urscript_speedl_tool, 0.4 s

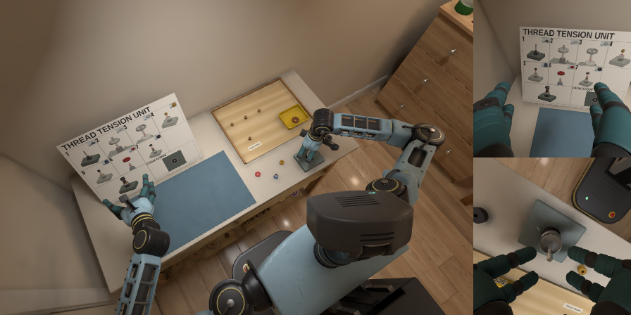R 280 998 486, 0 100 0, -49 0 -87, 35, tips 19 -25 110, 19 26 110, -19 26 110, -19 -26 110. L -327 812 252, -53 47 71, 80 0 60, 112, tips 19 66 131, 19 -66 131, -19 -66 131, -19 66 131. Base. Camera 1822, 0 91 42, 100 0 0

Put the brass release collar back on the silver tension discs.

speedl(in_tool([-0.050, 0.039, -0.060, -0.02, 0.01, -0.02]), a=5) # right
rq_move(176) # right
set_thumb([0.000, 0.000, 0.000]) # right
set_index([0.000, 0.000, 0.000]) # right
set_middle([0.000, 0.000, 0.000]) # right
set_ring([0.000, 0.000, 0.000]) # right
speedl(in_tool([0.000, 0.000, 0.000, 0.00, 0.00, 0.00]), a=5) # left
rq_move(0) # left
set_thumb([0.000, 0.000, 0.000]) # left
set_index([0.000, 0.000, 0.000]) # left
set_middle([0.000, 0.000, 0.000]) # left
set_ring([0.000, 0.000, 0.000]) # left
set_base([0.000, 0.000, 0.000])
